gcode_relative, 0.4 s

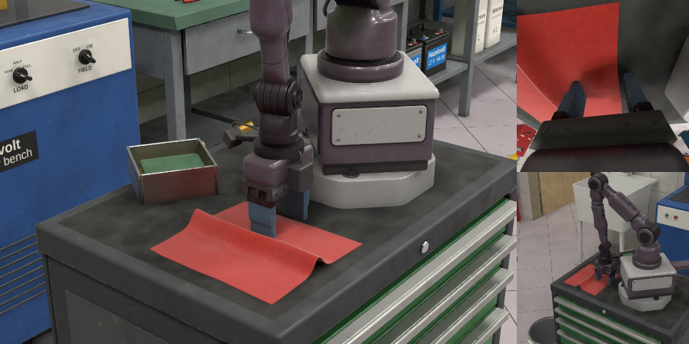R 141 158 878, -1 -1 -100, -70 -71 1, 61. Camera 262 1233 1426, -8 -91 -40, -100 9 -1

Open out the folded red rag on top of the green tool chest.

G91 G1 X2.8 Y1.0 Z6.8 A-0.1 B-0.2 C0.1 S64.2
